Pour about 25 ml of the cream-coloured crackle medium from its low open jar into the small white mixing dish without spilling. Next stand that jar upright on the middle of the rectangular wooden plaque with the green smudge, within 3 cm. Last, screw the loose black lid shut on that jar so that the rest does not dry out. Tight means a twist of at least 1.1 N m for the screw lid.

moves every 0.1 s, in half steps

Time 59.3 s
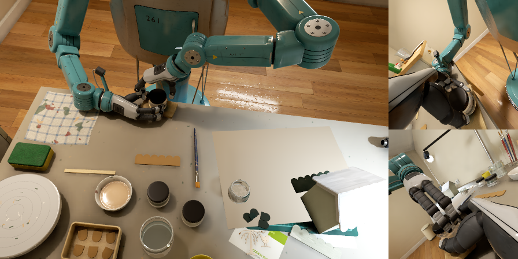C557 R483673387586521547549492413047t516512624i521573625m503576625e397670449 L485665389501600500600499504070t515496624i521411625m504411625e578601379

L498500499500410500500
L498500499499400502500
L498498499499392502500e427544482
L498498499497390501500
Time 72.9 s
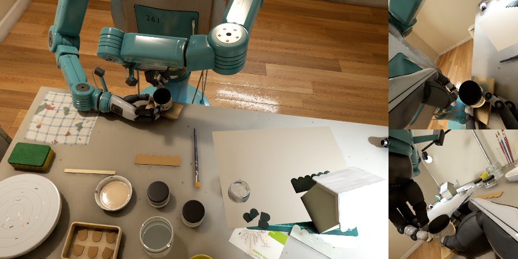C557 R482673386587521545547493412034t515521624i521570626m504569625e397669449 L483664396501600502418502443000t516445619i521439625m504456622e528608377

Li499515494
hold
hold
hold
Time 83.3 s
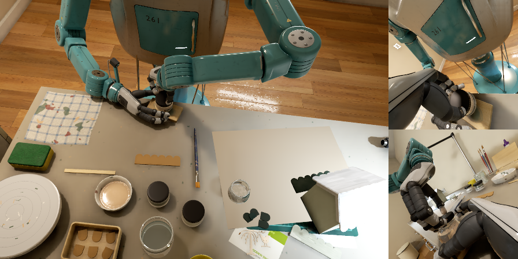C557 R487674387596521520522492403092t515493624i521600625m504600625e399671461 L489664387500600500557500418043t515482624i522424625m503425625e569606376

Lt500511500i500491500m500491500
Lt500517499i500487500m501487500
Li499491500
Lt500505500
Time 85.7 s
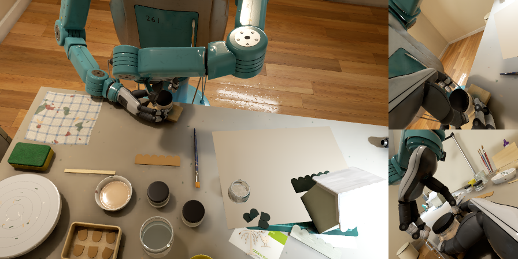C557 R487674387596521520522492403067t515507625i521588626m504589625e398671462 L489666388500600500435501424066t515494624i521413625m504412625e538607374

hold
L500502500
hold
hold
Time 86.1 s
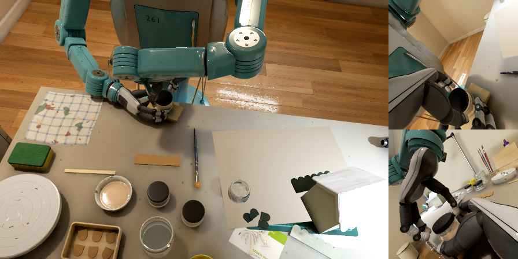C557 R487674387596521520522492403070t515504625i521589625m504590625e398671462 L489666388501600500435500424066t515494624i521413625m504412625e538607374

hold
Ri500499500m500498500 Lt500497500i500502500m500502500
Rt500503500i500495500m500495500 Lt500494500i500505500m500505500
Lm500505500
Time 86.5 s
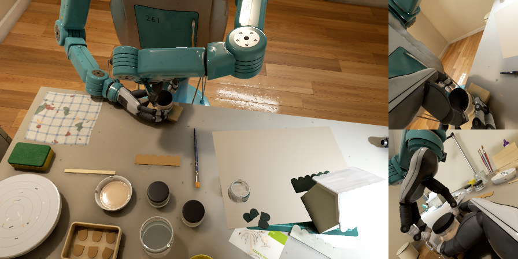C557 R487674387596521520522492403068t515505625i521588625m504588625e398671462 L489666388501600500435500424062t515491624i521415625m504415625e538607374

Ri500495500m500495500 Lt500495500i500505500m500505500
Rt500502500i500495500m500495500 Lt500495500i500505500m500505500
Rt500502500i500495500m500495500 Li500505500m500505500
Rt500502500i500495500m500495500 Lt500501500i500501500m500505500
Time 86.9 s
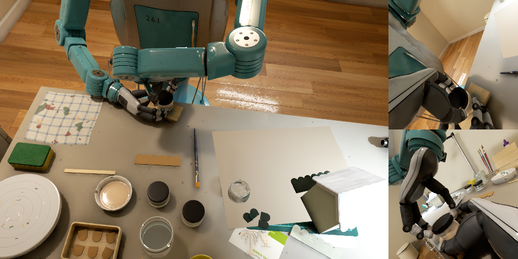C557 R487674387596521520522492403058t515508625i521581625m504581625e398671462 L489666388501600500435500424051t515487624i521420625m504421625e538607374

Rt500503500i500495500m500495500 Lm500502500
Ri500495500m500495500 L499500497t500491499i500505499m500502499
Rt500503500i500495500m500495500 Lt501479497i500512498m500504498
Rt500499500i500498500m499500500 L500500500t502470494i500518497m500508498
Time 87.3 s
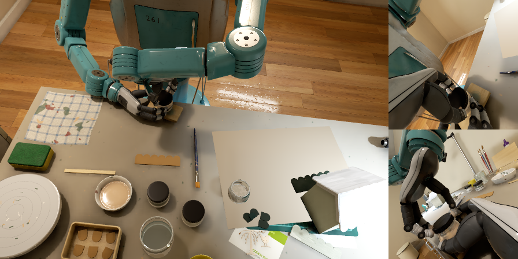C557 R487674387596521520522492403051t515510625i521576626m504576625e398671462 L489666387501600500435500424049t515485624i521421625m504422625e538607374

Rt500508499i500495499m500498499 Lt502473494m500509498
Rt501519498i499489498m500495499 Lt502472494i499519497m500510498
Rt501529495i499483496m500491498
Rt501527495
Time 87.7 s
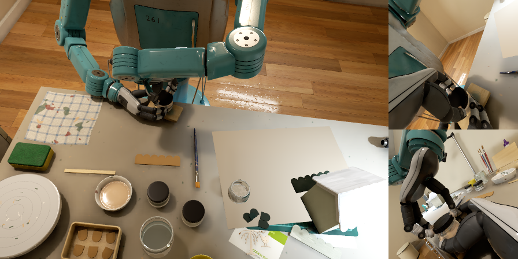C557 R487674387596521520522492403048t515512625i521574625m504576625e398671462 L489666388500600500435500424047t515485624i521422625m504423625e538607374

Rt501529494i500480495m500488497 L500500500
hold
hold
hold
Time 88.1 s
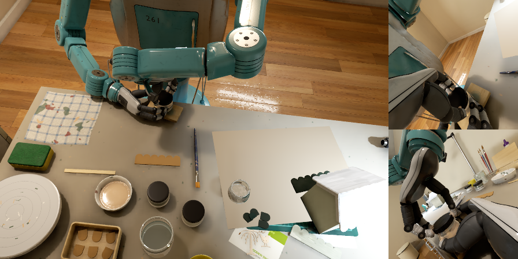C557 R487674387596521520522492403047t515512624i522574625m504575625e398671462 L489667388500600500435500424047t515485624i521422625m504423625e538607374

hold
L500500500500518500500e488474501
L500500500500536500500e479464503
L502500501500554500500e473488505
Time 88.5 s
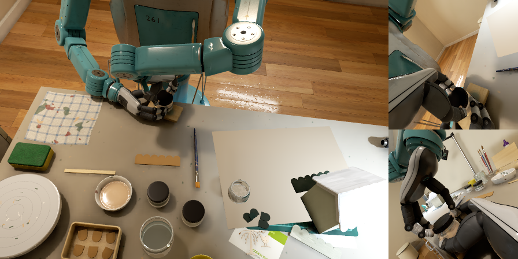C557 R487674387596521520522492403047t516512625i522574625m504575625e399671462 L489666388500600500427500432047t518485624i520422625m503424625e535604375

R499500502500500500500 L502500501500568500500e475510506
L503500499500576500500
R500500500 L500500500500484500500t492472493i501520496e505498498
R500500500500498500500t497530494m501490498 Lt488472493m502506499
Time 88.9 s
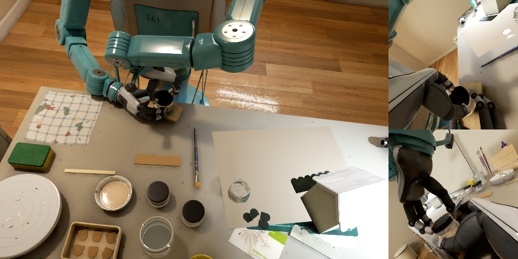C557 R487674387596521518520492402047t518512625i521573625m504574625e399671462 L488666388500600500411500454046t524484624i519421625m503426625e533604375

hold
hold
L500500500
hold
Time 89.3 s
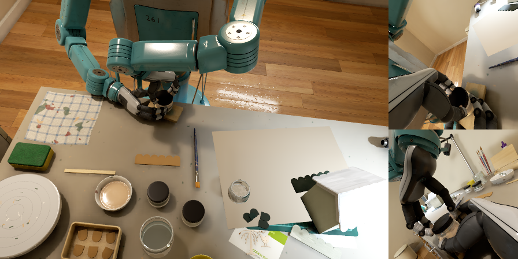C557 R487674387596521518520492402047t516512625i522573625m504574625e399671462 L488666388500600500417500444047t517484624i520422625m504424625e534604375

hold
R500500500
L500500500500504500500t494472493i501519496
L502500501500510500500
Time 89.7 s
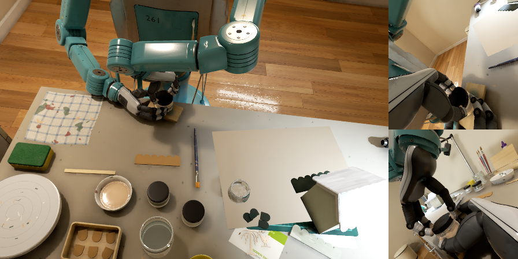C557 R487674386596521518520492402047t516512625i522573625m504574625e399671462 L488666388500600500417500444047t517484624i520421625m504424625e534604375

L502500501500514500500e495512502
L500500500500516500500
L500500500500516500500e495514502
L500500500500518500500t492472493
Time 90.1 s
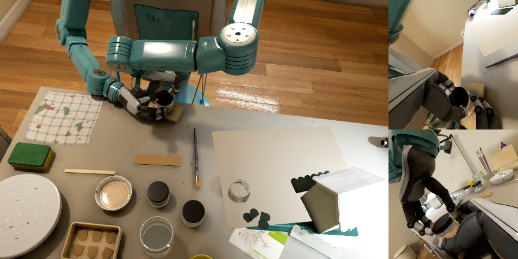C557 R487674386596521517519492402047t516511625i522573625m504574625e399671463 L488666388500600500413500451047t518484624i521421625m504424625e533606375

L502500501500516500500
L502500501500514500500
Rt497530494i499482496
L500500500501510498500t490472493
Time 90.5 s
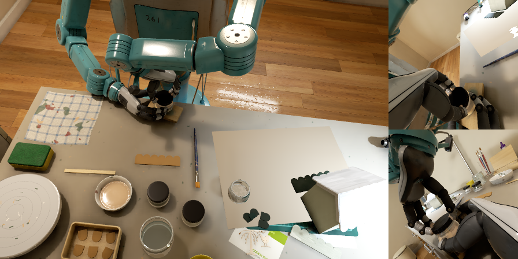C557 R487674386596521517519492402048t516511625i522573625m504574625e399671463 L489666388499600500410500457047t518484624i521421625m504424625e533607375

L500500500501510498500
L500500500500510500500
L503500499500510500500
L503500499500510500500t489472493
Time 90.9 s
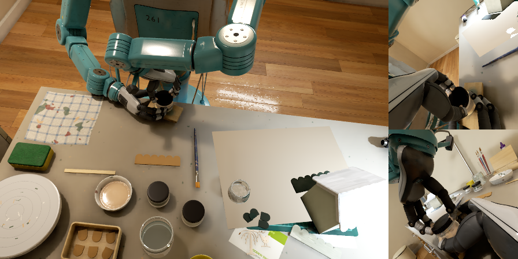C557 R487674386596521517519492402048t516511625i521573625m504574625e399671463 L489666388500600501408500460046t518484624i520421625m504424625e532607375

L500500500498510499500
L500500500498510499500
L500500500500510500500t488472493
hold
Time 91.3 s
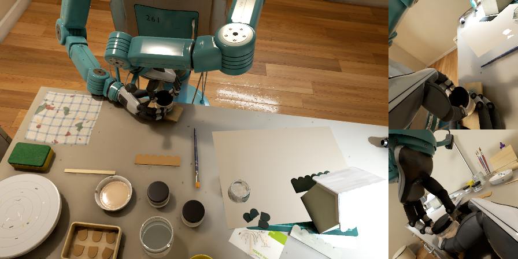C557 R487674386596521517519492402048t516511625i521573625m504574625e399671463 L488666388500600500407500464046t518484624i520421625m504425625e532606376

L501500498500510500500t487472492m502507498
L501500498500510500500
L500500500500510500500
L500500500500510500500
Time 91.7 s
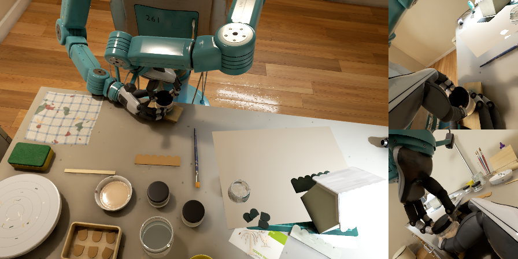C557 R487674386596521517519492402048t516511625i521573625m504574625e399671463 L488667388500600500406500466047t517484624i520421625m504425625e532606376

Rt496530493 L501500498500512500500
hold
R500500500500500500500 L500500500500500500500
L500500500500498500500
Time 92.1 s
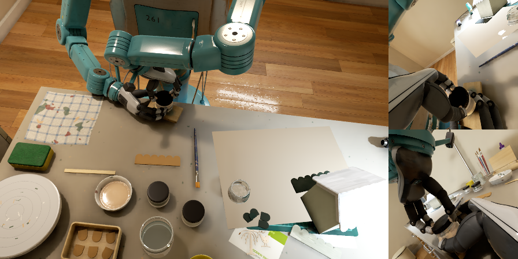C557 R487674386597521515517492402048t516511625i521573625m504574625e399671464 L488667388500600500406500467047t516485624i520421625m504425625e532606376

hold
hold
hold
hold
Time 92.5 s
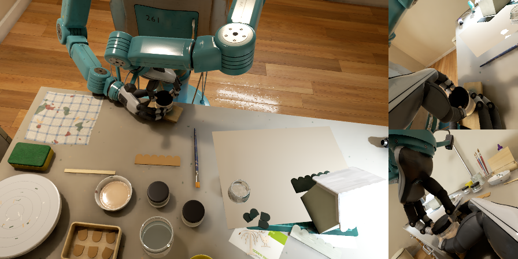C557 R487674386597521514516492402048t516511625i521573625m504574625e399671464 L488667388500600500406500466047t515485624i521422625m504424625e532606376

hold
hold
hold
L500500500500508500500
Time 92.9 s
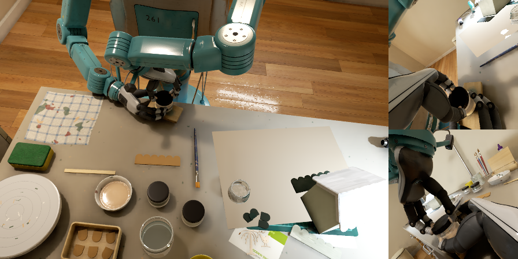C557 R487674386597521515516492402048t516511625i521573625m504574625e399671464 L488667388500600500406500466047t515485624i521422625m504424625e532606376

L500500500500512500500
L500500500500514500500
L500500500500514500500
Rt495531494i499483496m501491498 L500500500500514500500
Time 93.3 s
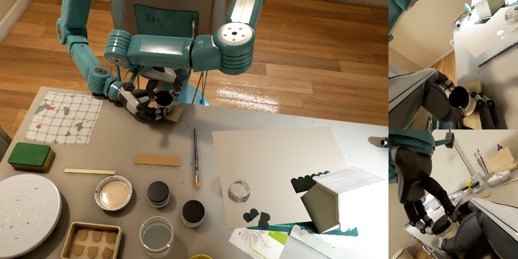C557 R487674386597521514516492402047t516511625i521573625m504574625e399671464 L488667388500600501404500471046t513484624i521421625m505425625e531606376

L501500498500512500500
L501498498500512500500t500476494i501519496
L501498498498512499500t502476495
L502498496498512499500t504474494i500522495m500508498
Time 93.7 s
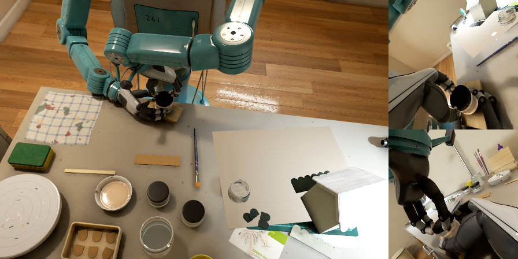C557 R487674386597521515517493402047t515513625i521575625m505576625e399671463 L488667389500600501403500478038t504478622i522423625m506428624e531606376

Rt496528494i500480495m500488497 L501498494499510502500t507477495i499523496m499507499
L501498494499510502500t508476495
L500498496497510501500
L500500496498510499500t508475494i500522495
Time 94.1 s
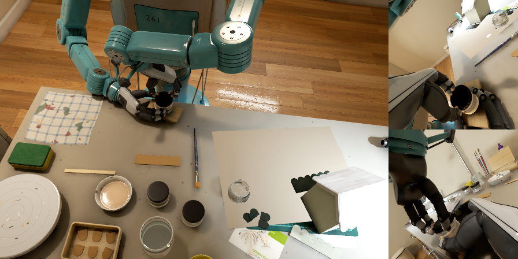C557 R487674386597521515517493402047t515513625i522575625m505576625e399671463 L488667389500600501401500484037t507479623i521424626m504430625e530605376

L501500494500510500500
L502500492499508502500t508474493
L502500492497508501500
L501500494497510501500
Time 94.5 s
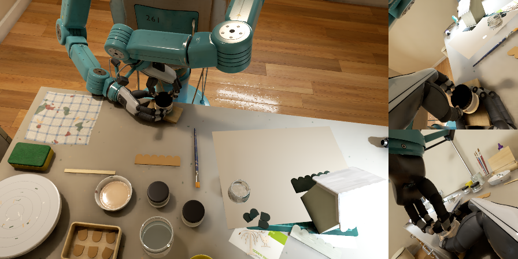C557 R487674385597521515517493402047t515513625i522575625m504576625e399671463 L488667389500600501401500490037t510479624i521423626m504431625e530605376

L501500494498510499500
L502500492498508499500t507473493i499523494m500503499
L502500492497508501500
L502500492499510502500
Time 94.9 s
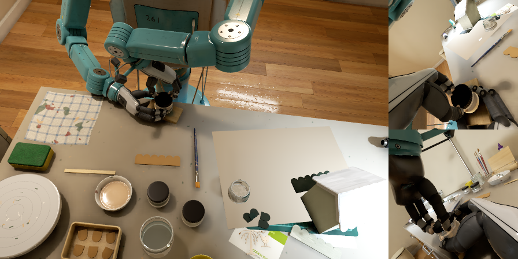C557 R487674385597521515517493402047t515514625i522575625m504576626e399671463 L488667389500600501400500496037t512480624i519424626m504432625e530605376

L502500492500510500500
L502500492498510499500
L501500494497508501500
L501500494497506501500
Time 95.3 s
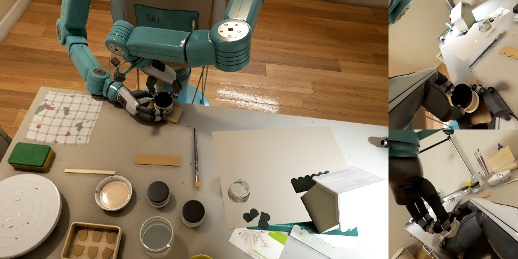C557 R487674385597521515517493402047t515514625i522576625m504576626e399671463 L488667389500600501400500502038t514480624i519423625m504432625e529604376

hold
hold
hold
Lt504472492m500501499
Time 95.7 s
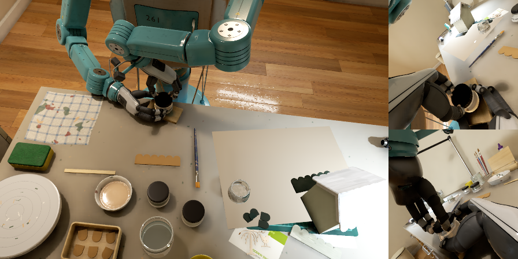C557 R487674385597521515517493402047t515514625i522576625m504576626e399671463 L488667389500600501400500503038t514480624i519423625m504432625e529604376

Rt497526494i499478495 Lt504474493i501522495
Lt502487498i501511499m500501500
L503500495t499500500i501500500m500500501
Lt500501500i500499500m500499500
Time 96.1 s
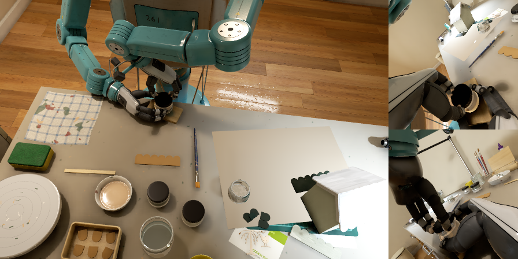C557 R487674386597521515517493402047t515514624i521576626m504577626e399671463 L488666389500600501400500503040t514482624i518422626m504431625e529604376

L502496492t500501500i500499500m500498500
L500490491t500500499i500498500m500497500
L498482490t500501500i500498500m501497500
L500482491498472499500t502506500i502492500m501489500
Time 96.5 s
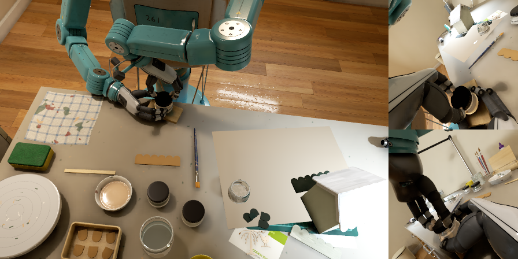C557 R487674386596521516518493402047t514514624i522575626m505576626e399671463 L488665388500600501400500504048t513486624i518419626m503426625e530603376

L498488495498430499500t503509500i502490499m501486499
Rt500528495i499480495 L498498499500400500500t502506500i502494500
L500502500500392500500i501500500m500496500e535494492
L500500500500420500500i501504500e529474494
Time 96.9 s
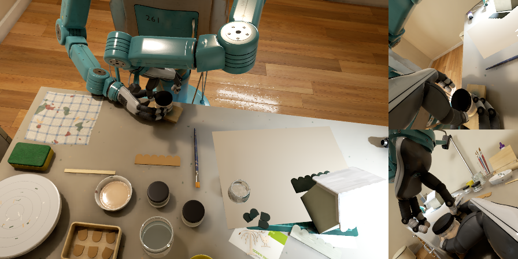C557 R487674386596521517518493402047t514513624i522574626m505576626e399671463 L489664388500600500417500445065t515493624i520412626m504413625e534604375

L501498498500462500500t500499500
L500500500
hold
Rt501528494
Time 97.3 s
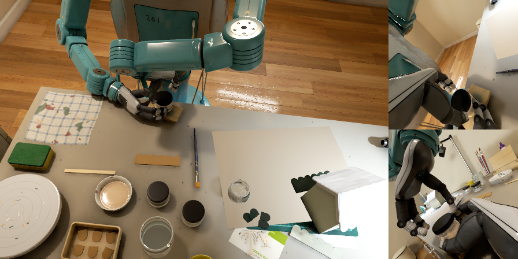C557 R487674386596521517519493402047t514512624i522574626m505576626e399671463 L489663387500600500427500431062t515492624i521415625m504414625e536602375

hold
L500500500500500500500
hold
hold
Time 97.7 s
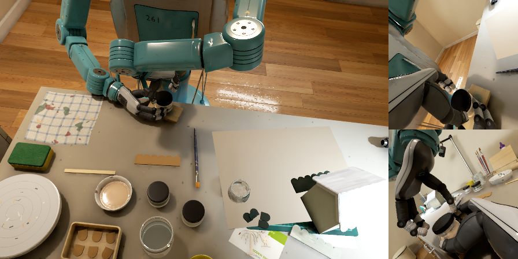C557 R487674386596521517519493402047t514513624i522574626m505576626e399671463 L489663388500600500427500431062t515492624i521415625m504414625e536602375

hold
R501502498t501524496i499483496m500489497 L502498496t500498500i500502500m500502500
Rt500510499i499493499m500495499 L501496494t500495500i500505500m500505500
R501500498t499500500i500501500m500501500 L501496494t500495500i500505500
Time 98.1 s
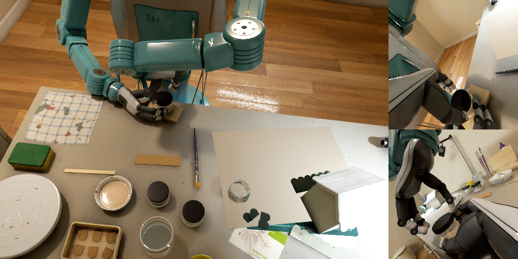C557 R487674386596521517519493402048t515512624i522574626m505575626e399671463 L489663387500600500427500431058t516490624i521417625m504416625e536601375

Rt499499500 Lt500495500i500505500m500505500
Rt499499500i500502500m500502500 Lt499500500i501500500m500501500
Rt499499500i500502500m500502500 Lt500494500i500504500m500502500
Rt500497500i500505500m500505500 Lt500499500i500502500m500502500
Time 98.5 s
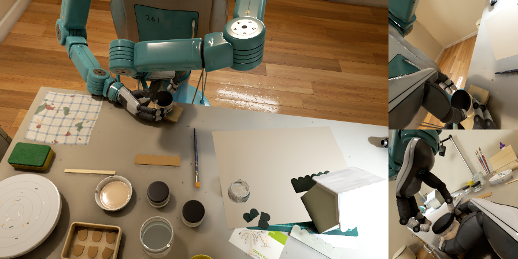C557 R487674386596521517519492402053t514509624i522577626m505578626e399671463 L489663387500600500427500431051t515486624i521421625m504420625e536601375

Rt500496500i500507500m500506500 Lt500496500i500503500
Rt501498500 Lt500489498i500507499m500505499
Rt501502500m499502500 Lt499500500i500499500m500501500
Lt500503500i500498500
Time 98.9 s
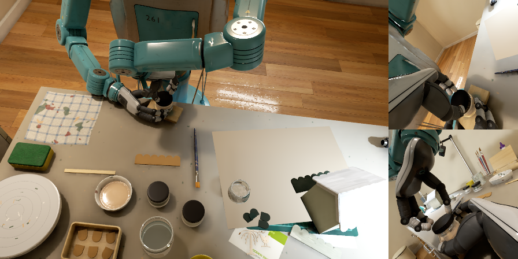C557 R487674386596521517519492402061t515507624i522583626m505583626e399671463 L489663387500600500427500431038t515478624i521426625m504424625e536601375

Rt500503500
hold
hold
hold
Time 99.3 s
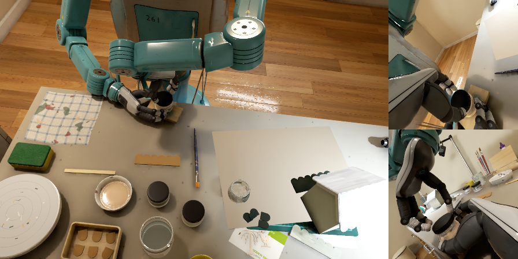C557 R487674386596521517519492402059t515509624i522584626m504583626e399671463 L489663387500600500427500431046t515484624i521423625m504423625e536601375

hold
hold
hold
hold
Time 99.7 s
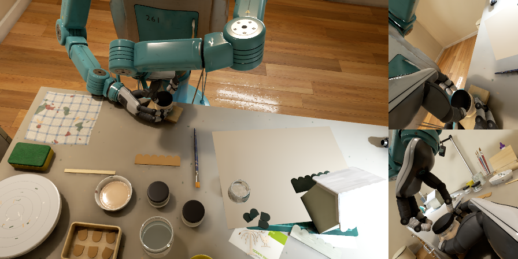C557 R487674386596521517519492402059t515510624i522584626m504583626e399671463 L489663387500600500427500431046t515484624i521423625m504423625e536601375

Rt500504500i499496500m500496500
R501500503t500505500i499495500m500495500
Rt500505500m500494500
R499500502t500505500i500495500m500494500
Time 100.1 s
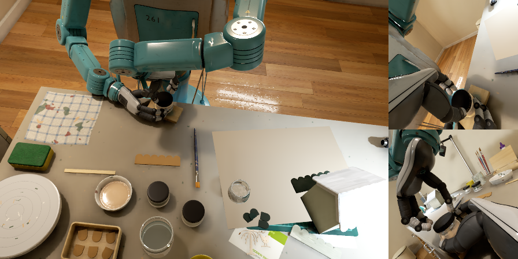C557 R487674386596521517519492402051t515513624i521579626m504579626e399671463 L489663387500600500427500431046t515484624i521423625m504423625e536601375

Rt500499500i500495499m500499499
Rt501500500i500499500m500498499
Rt501511499i500494499m500496499
Rt501523496i500488498m500493498
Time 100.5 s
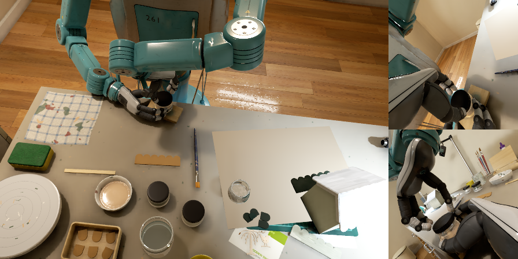C557 R487674386596521517519492402050t515512624i521577625m504578625e399671463 L489663387500600500427500431046t515484624i521423625m504423625e536601375

Rt502530494i500483497m500490498
hold
Rt501529494i499482496m501488497
hold
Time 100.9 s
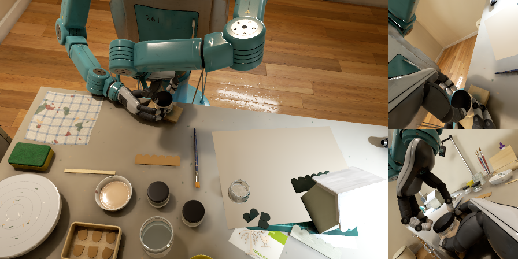C557 R487674386596521517519492402047t516515624i521576625m504577625e399671463 L489663387500600500427500431046t515484624i521423625m504423625e536601375

hold
hold
hold
L503502499501500498500
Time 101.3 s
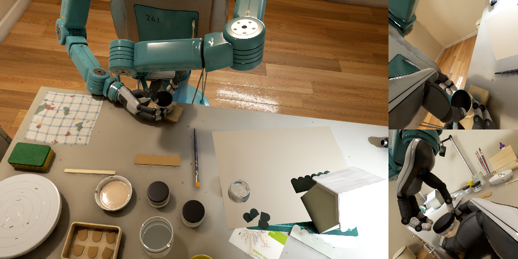C557 R487674386596521517519492402047t515515624i521576625m504577625e399671463 L489663387500600500427500431046t515484624i521423625m504423625e536601375

L503504497503500497500
L503506499
L500506500
L500506500
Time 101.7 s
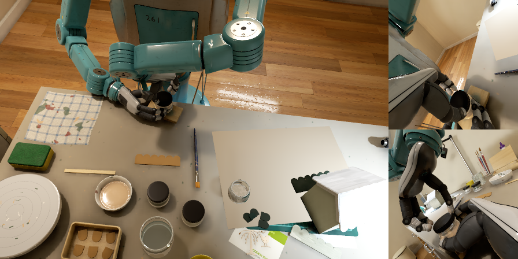C557 R487674386596521517519492402047t515515624i521576625m504577625e399671463 L489664386502600502427502431046t515484624i521423625m504423625e536602375

L500508500
L500510500
L500510500t500500501
L501510498
